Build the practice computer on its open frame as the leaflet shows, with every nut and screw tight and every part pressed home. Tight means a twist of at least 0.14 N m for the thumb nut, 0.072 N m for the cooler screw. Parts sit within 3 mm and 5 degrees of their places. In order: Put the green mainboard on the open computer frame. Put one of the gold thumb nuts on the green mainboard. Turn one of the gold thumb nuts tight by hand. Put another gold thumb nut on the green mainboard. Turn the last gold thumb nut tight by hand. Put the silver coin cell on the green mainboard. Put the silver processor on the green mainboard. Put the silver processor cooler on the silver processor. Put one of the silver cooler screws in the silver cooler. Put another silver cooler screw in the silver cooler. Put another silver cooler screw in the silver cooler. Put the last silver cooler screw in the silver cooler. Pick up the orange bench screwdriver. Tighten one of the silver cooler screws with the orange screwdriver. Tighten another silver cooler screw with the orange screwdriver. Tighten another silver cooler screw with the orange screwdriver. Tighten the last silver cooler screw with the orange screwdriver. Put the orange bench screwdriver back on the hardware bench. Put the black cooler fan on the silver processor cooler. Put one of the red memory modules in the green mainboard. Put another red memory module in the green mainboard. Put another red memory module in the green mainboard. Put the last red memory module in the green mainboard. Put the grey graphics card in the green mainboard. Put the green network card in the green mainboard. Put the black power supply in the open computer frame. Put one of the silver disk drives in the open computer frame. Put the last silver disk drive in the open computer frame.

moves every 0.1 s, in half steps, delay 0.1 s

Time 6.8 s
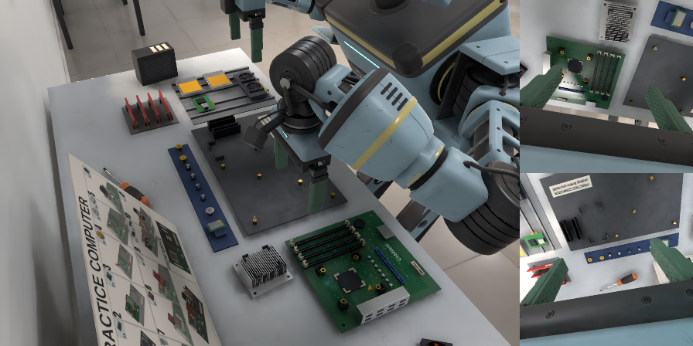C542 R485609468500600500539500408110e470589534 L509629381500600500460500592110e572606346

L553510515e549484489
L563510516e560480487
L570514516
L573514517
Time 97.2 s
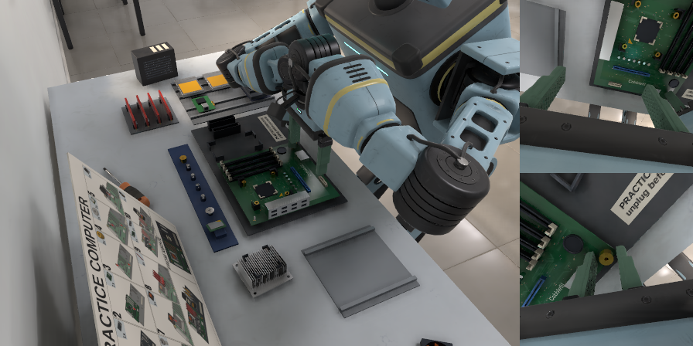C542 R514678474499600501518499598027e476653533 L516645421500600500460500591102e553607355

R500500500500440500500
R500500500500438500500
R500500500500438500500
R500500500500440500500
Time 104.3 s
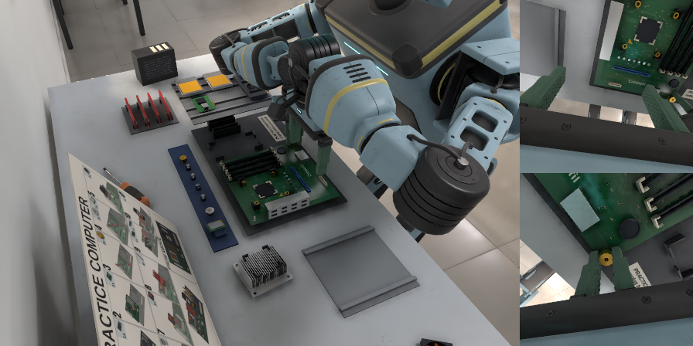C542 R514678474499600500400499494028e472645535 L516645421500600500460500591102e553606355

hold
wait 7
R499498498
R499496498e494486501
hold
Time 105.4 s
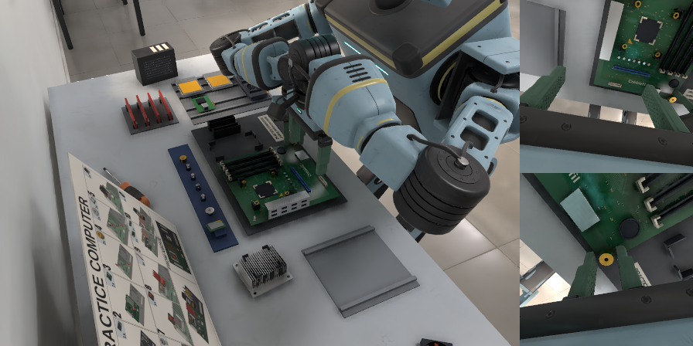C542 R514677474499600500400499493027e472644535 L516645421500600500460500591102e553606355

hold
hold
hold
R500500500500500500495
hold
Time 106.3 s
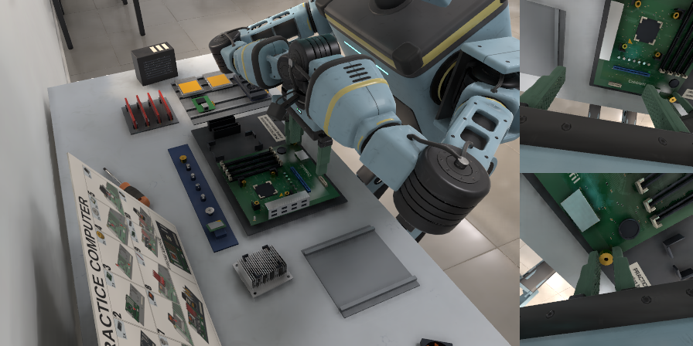C542 R514677474499600500400499493017e471643535 L516645421500600500460500591102e553606355

hold
R498500501498500501495
hold
R500500500500500500504
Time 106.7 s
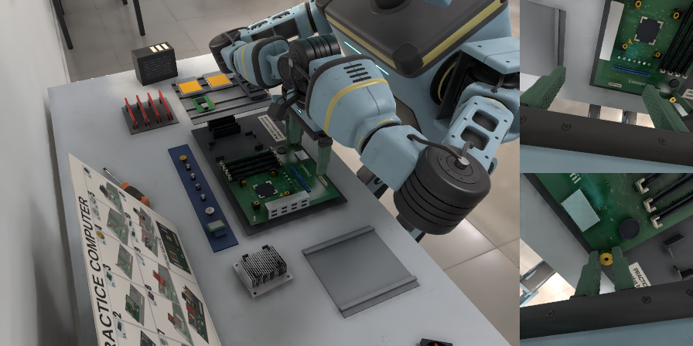C542 R514677474499600499400499493016e471643535 L516645421500600500460500592102e553606355

hold
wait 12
R500500500500508500500
R500500500500520500500
R500500500500528500500
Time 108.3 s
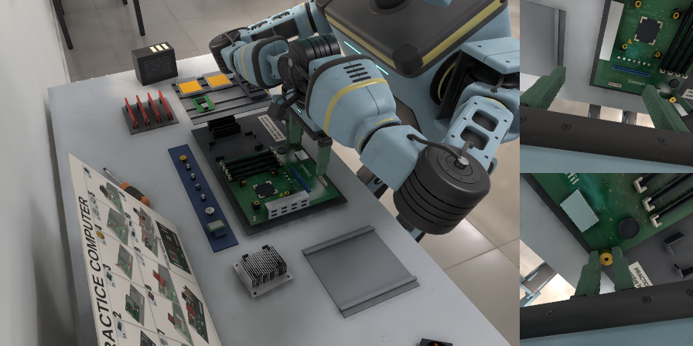C542 R514677474499600499400499500016e472644535 L516645421500600500460500592102e553606355

R500500500500530500500
R500500500500530500500
R500500500500530500500
R500500500500530500500
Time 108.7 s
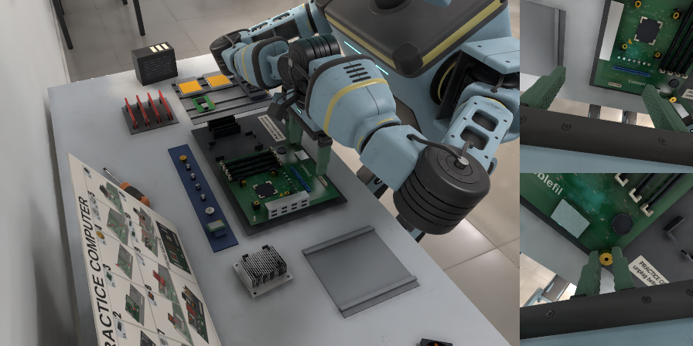C542 R514677474499600500403499523016e472645535 L516645421500600500460500592102e553606355

R500500500500530500500
R500500500500530500500
R500500500500530500500
R500500500500530500500
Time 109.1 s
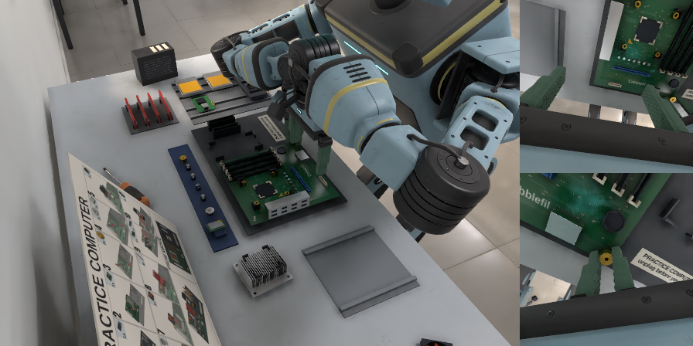C542 R514677474499600500411499545016e473646535 L516645421500600500460500592102e553606355

R500500500500530500500
R500500500500530500500
R500500500500530500500
R500500500500530500500
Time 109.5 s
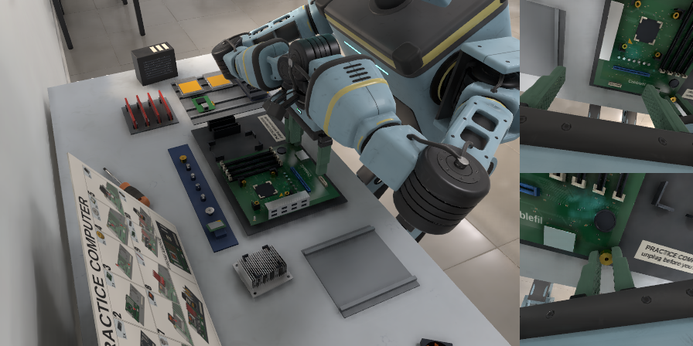C542 R514677474499600500423499564016e473648534 L516645421500600500460500592102e553606355

R500500500498530501500
R500500500498530501500
R500500500499530498500
R500500500499524498500
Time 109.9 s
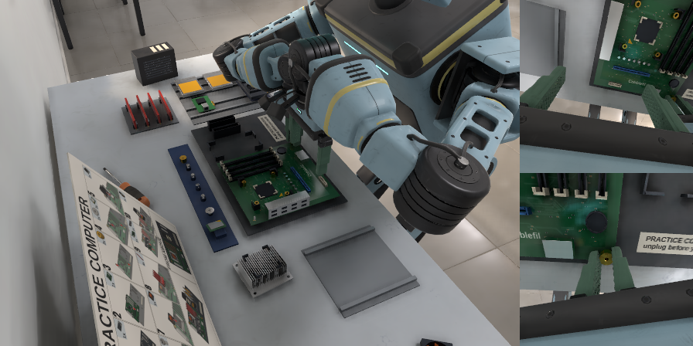C542 R514677474499600500440500580016e474650534 L516645421500600500460500592102e553606355

hold
R500500500500502500500
hold
hold
R500500500500518500500
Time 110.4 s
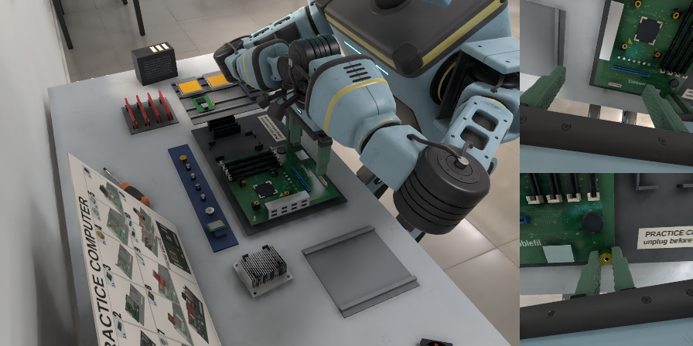C542 R514677474499600500444500583016e474650535 L516645421500600500460500591102e553606355

R500500500500548500500
R500500500500568500500
R500500500500574500500
R500500500500576500500
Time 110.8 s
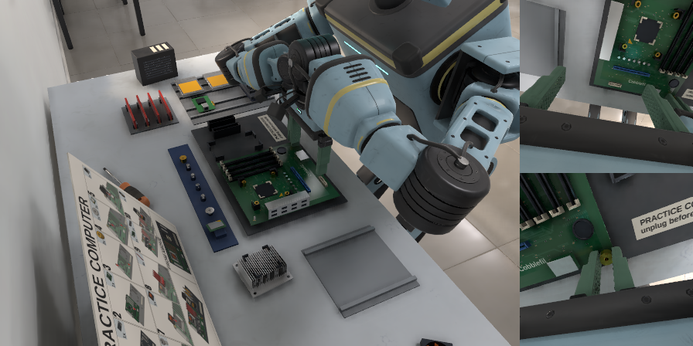C542 R513677474499600500487500599016e476653534 L516645421500600500460500592102e553606355

R500500500498576501500
R500500500498560501500
R500500500499528498500
hold
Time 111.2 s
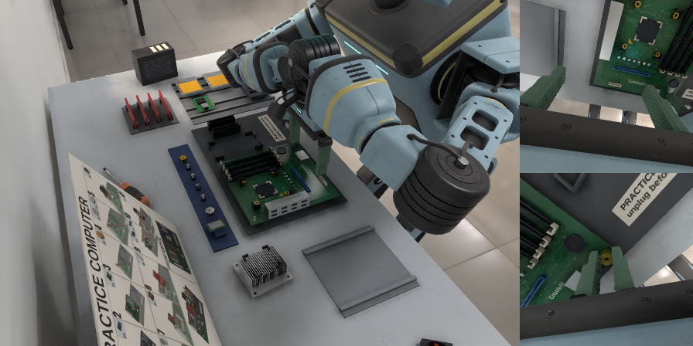C542 R513677474499600500528500596016e477654534 L516645421500600500460500591102e553606355

R500500500500500500500
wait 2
R500500500500500500515
R500500500500500500510
hold
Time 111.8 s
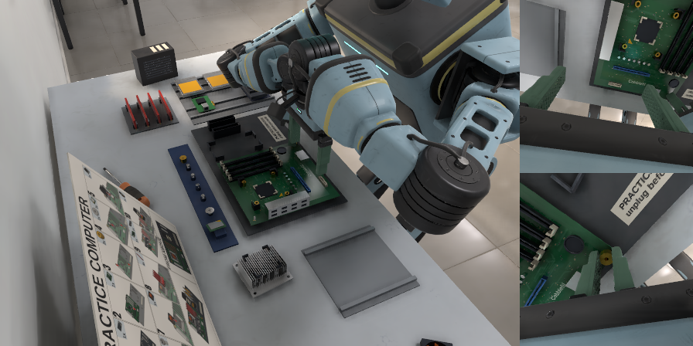C542 R513677474499600500528500596023e477654534 L516645421500600500460500591102e553606355

hold
hold
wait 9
R500500500500486500500
R500500500500462500500
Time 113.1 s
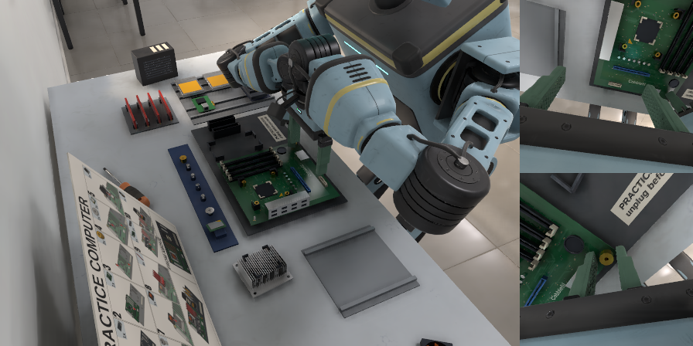C542 R513677474499600500526500596026e476654534 L516645421500600500460500591102e553606355

R500500500500444500500
R500500500500440500500
R500500500500440500500
R502500499500440500500
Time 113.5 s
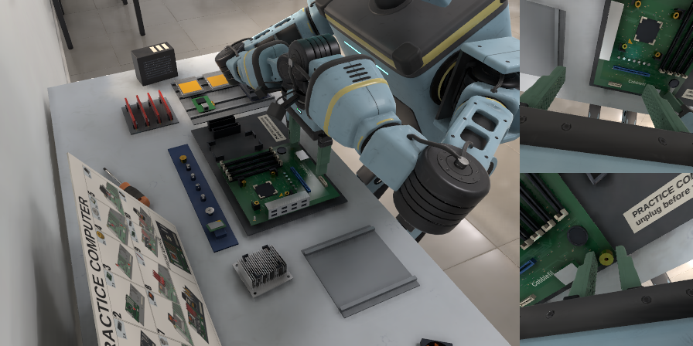C542 R513677474499600500486500599026e475651535 L516645421500600500460500591102e553606355

R500500500501438502500
R500500500501438502500
R500500500500440500500
R500498500500440500500
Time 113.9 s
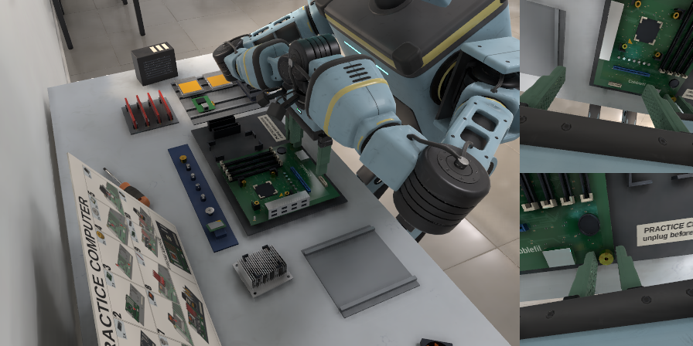C542 R514677474499600500442499582026e473648535 L516645421500600500460500591102e553606355

R501500502502440499500
R500500500502440499500
R500500500500438500500
R500500500500440500500
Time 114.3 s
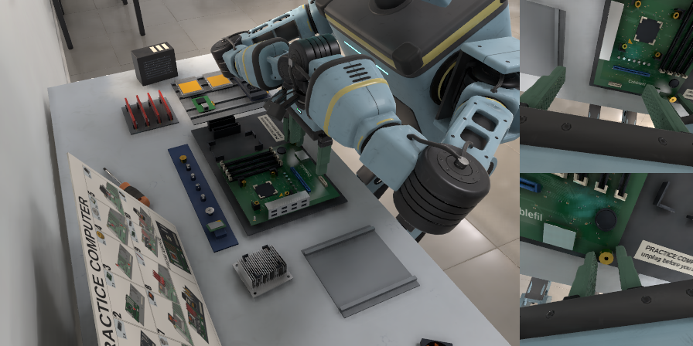C542 R514677474499600500412499547026e472645535 L516645421500600500460500591102e553606355

R500500500500440500500
R500500500500438500500
R500500500500438500500
R500500500500440500500
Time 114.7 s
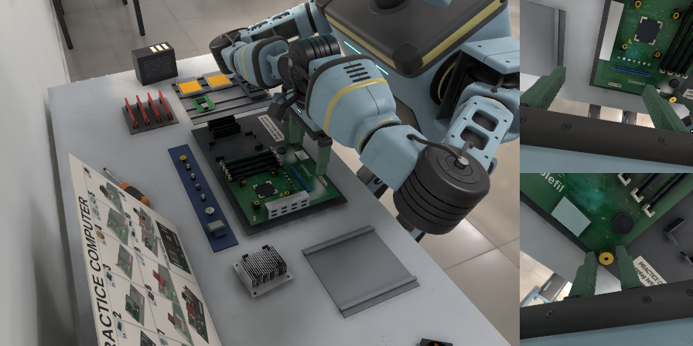C542 R514677474499600500400499502026e471643535 L516645421500600500460500592102e553606355

R500500500500440500500
R500500500501440502500
R500500500501440502500
R500500500500440500500
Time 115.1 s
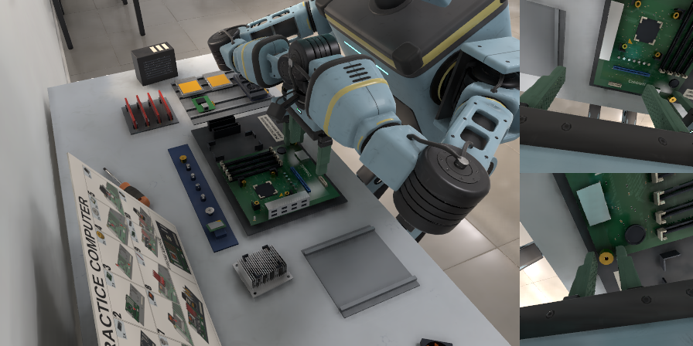C542 R514677474498600500409498458026e470640535 L516645421500600500460500591102e553606355

R500500500500440500500
R500500500502438499500
R500500500502438499500
R500500500500440500500
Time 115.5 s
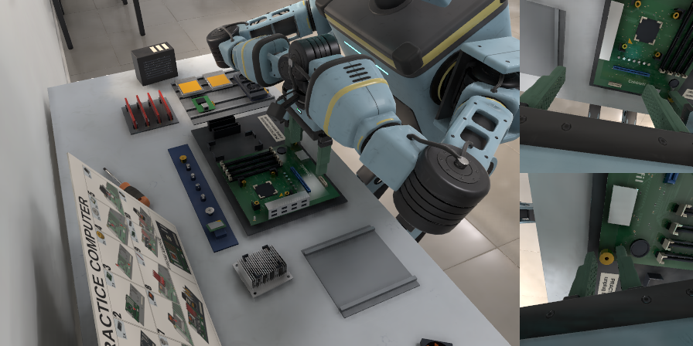C542 R514677474499600500438499421026e470638535 L516645421500600500460500591102e553606355

R500500500500440500500
R500500500500454500500
R499500498500478500500
hold
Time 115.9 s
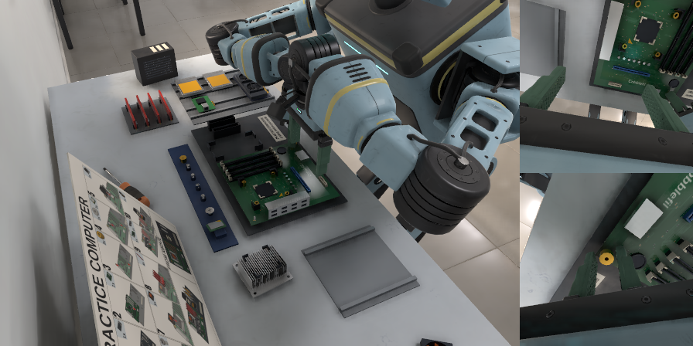C542 R514677474499600499472499404026e469637536 L516645421500600500460500592102e553606355

hold
hold
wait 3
R499500503500500500495
hold
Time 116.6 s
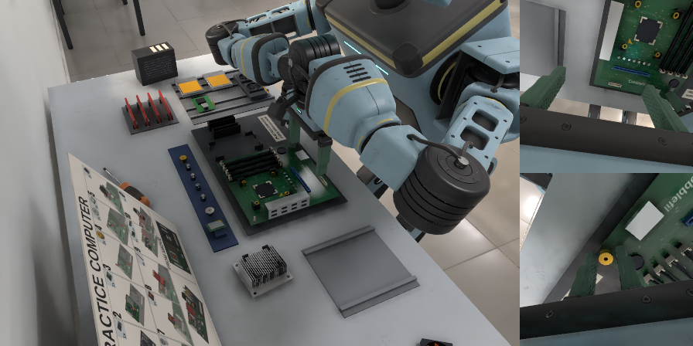C542 R514677474499600499472499404026e469637536 L516645421500600500460500591102e553606355

R500500500500500500495
R502500499500500500495
R500500500
R500500500500500500495
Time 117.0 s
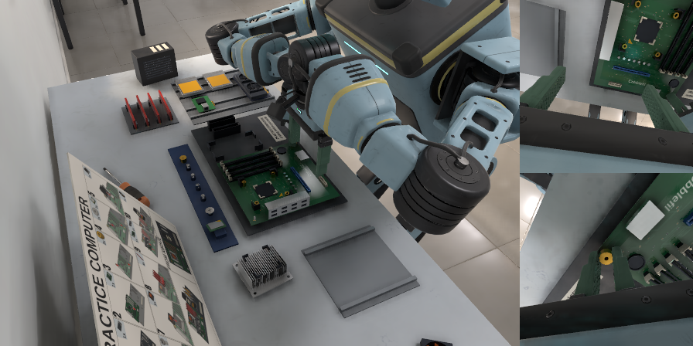C542 R514677474499600499472499404016e469637536 L516645421500600500460500591102e553606355

hold
R500500500500500500495
R500500500500500500504
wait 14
R500500500500518500500
R500500500500550500500
R500500500500570500500
R500500500500578500500
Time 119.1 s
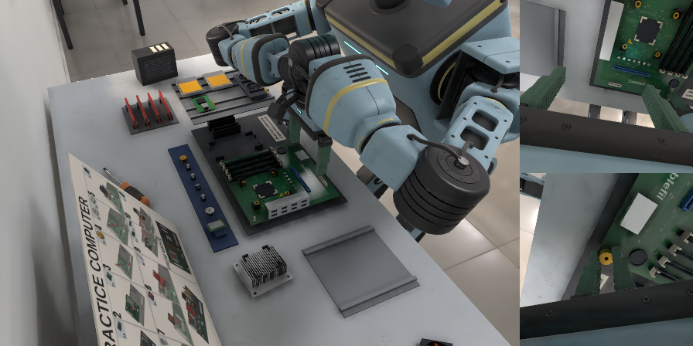C542 R514677474499600500444499417016e470639535 L516645421500600500460500591102e553606355

R500500500500580500500
R500500500498578501500
R500500500498566501500
R500500500499546498500
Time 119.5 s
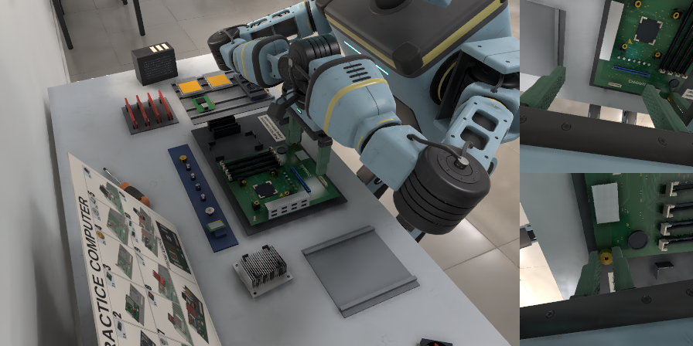C542 R514677474498600500408498460016e471642535 L516645421500600500460500592102e553606355

R500500500499532498500
R500500500500528500500
R500500500500526500500
R500500500500526500500
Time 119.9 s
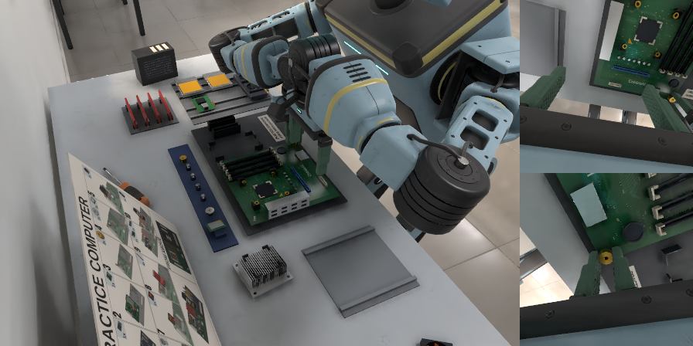C542 R514677474499600500402499481017e471643535 L516645421500600500460500591102e553606355

R500500500500526500504
R500500500498526501500
R500500500498528501500
R500500500500528500500
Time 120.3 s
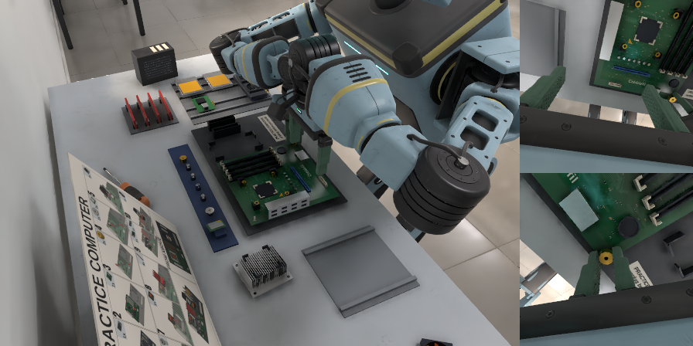C542 R514677474499600499400499501018e472644535 L516645421500600500460500592102e553606355

R500500500500526500500
R500500500500524500500
R500500500500526500500
R500500500500526500500
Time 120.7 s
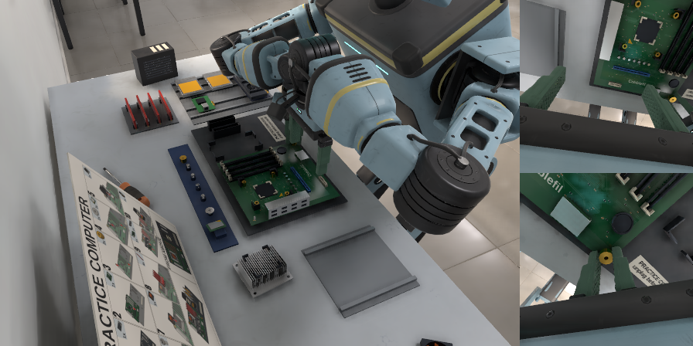C542 R514677474499600499402499521017e472646535 L516645421500600500460500591102e553606355

R500500500500526500500
R500500500500526500500
R500500500500526500500
R500500500500526500500
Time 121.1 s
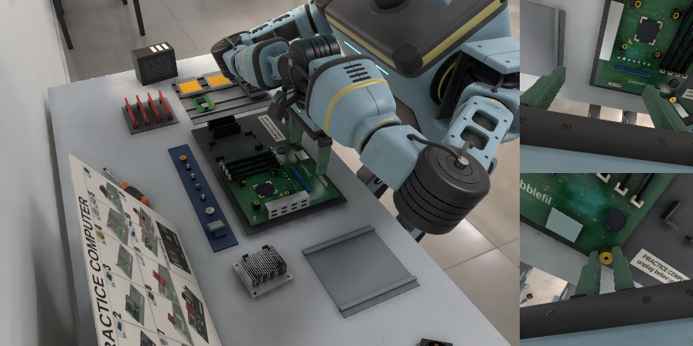C542 R514677474499600500408499540017e473647535 L516645421500600500460500592102e553606355

R500500500500538500500
R500500500500560500500
R500500500500574500500
R500500500500566500504
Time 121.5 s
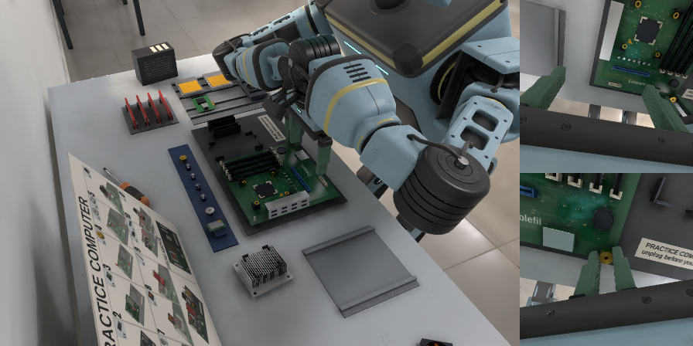C542 R514677474499600500432499573018e474650534 L516645421500600500460500591102e553606355

R499500498500546500500
R500500500500532500500
R500500500500526500500
R500500500500524500500
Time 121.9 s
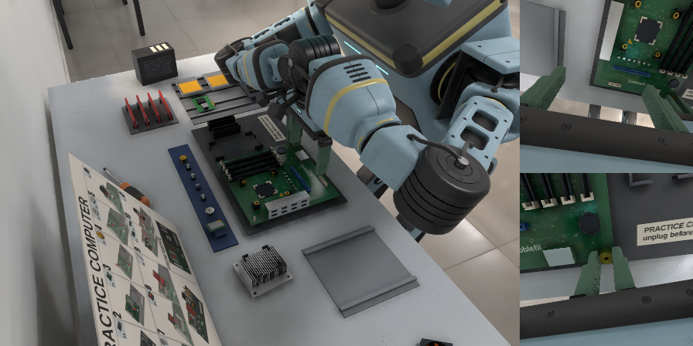C542 R514677474499600500456499590017e475652534 L516645421500600500460500592102e553606355

R500500500500526500504
R500502500500526500500
R500502500500526500500
R500500500500526500500
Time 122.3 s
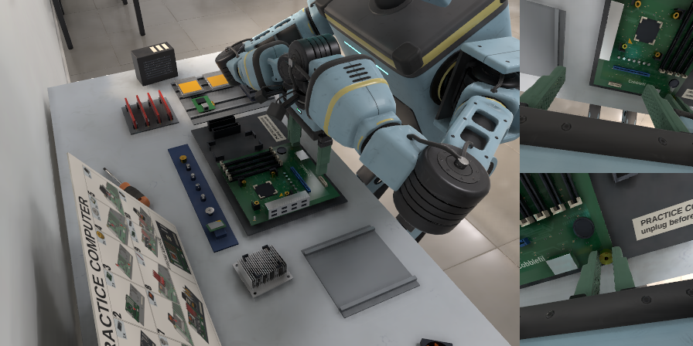C542 R514677474499600500474499597017e476653534 L516645421500600500460500592102e553606355

R500500500500538500500
R500500500498560501500
R500500500498574501504
R500500500499560498500
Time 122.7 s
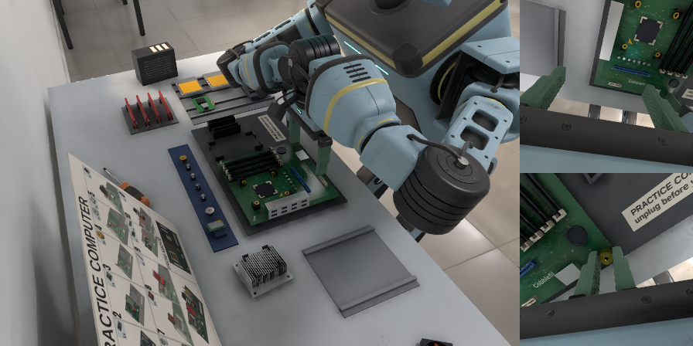C542 R514677474499600500515500599018e476654534 L516645421500600500460500592102e553606355

R500500500499530498500
R500500500500508500500
hold
hold
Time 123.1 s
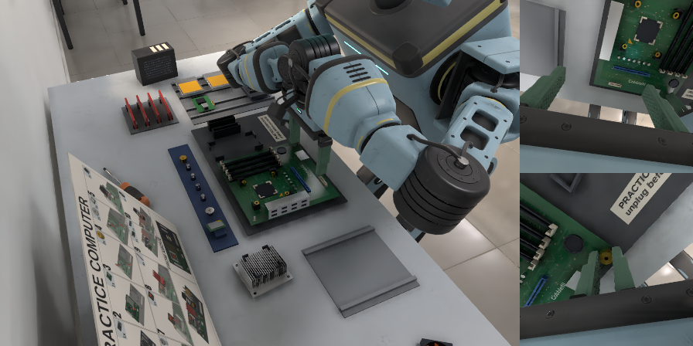C542 R514677474499600500528500596017e477654534 L516645421500600500460500592102e553606355

hold
hold
R500500500500500500515
R500500500500500500510
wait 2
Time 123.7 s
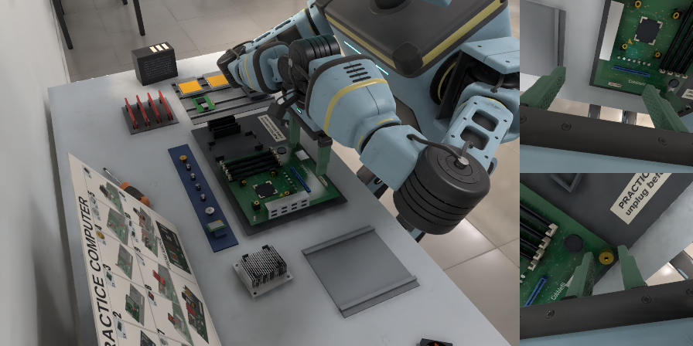C542 R514677474499600500528501596027e477654534 L516645421500600500460500591102e553606355

hold
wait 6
R500500500500486500500
R500500500500462500500
R500500500500444500500
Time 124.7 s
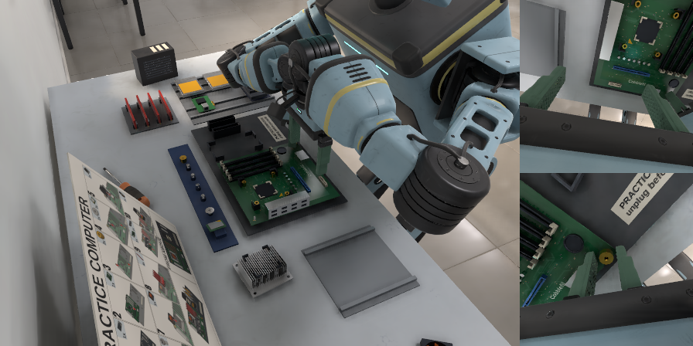C542 R514677474499600500520500598027e476653534 L516645421500600500460500591102e553606355

R500500500500440500500
R500500500500440500500
R500500500500440500500
R500500500501438502500
